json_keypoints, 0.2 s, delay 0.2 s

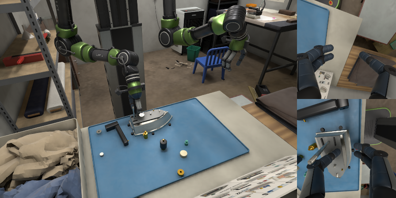R 335 -59 881, -1 -1 -100, -100 1 1, 32, tips 0 -23 145, 12 26 146, -12 26 146. L 380 421 1018, 0 0 -100, -20 98 0, 60, tips 0 39 137, 12 -38 138, -12 -38 138. Base. Camera 975 -220 1419, -76 27 -59, 36 93 -4
{"right": {"points": [335.9, -58.3, 1000.8, 361.2, -59.4, 880.7, 309.2, -58.7, 881.0], "thumb": [0.0, -23.3, 144.6], "index": [11.5, 25.7, 146.3], "middle": [-11.5, 25.8, 146.5]}, "left": {"points": [380.3, 421.6, 1138.4, 372.2, 460.5, 1018.4, 388.3, 382.3, 1018.5], "thumb": [0.0, 39.1, 136.7], "index": [11.5, -37.9, 138.0], "middle": [-11.5, -37.9, 138.0]}, "base": [0.0, 0.0, 0.000]}

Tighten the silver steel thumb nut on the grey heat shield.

{"right": {"points": [332.4, -46.0, 1000.1, 359.6, -46.9, 879.9, 303.4, -46.2, 880.3], "thumb": [0.0, -27.9, 145.9], "middle": [-11.5, 25.5, 146.6]}, "left": {"points": [380.2, 421.5, 1138.6, 372.1, 460.2, 1018.5, 388.2, 382.2, 1018.7], "thumb": [0.0, 39.2, 136.8], "index": [11.5, -37.3, 137.6], "middle": [-11.5, -37.3, 137.7]}, "base": [0.1, -0.1, 0.000]}
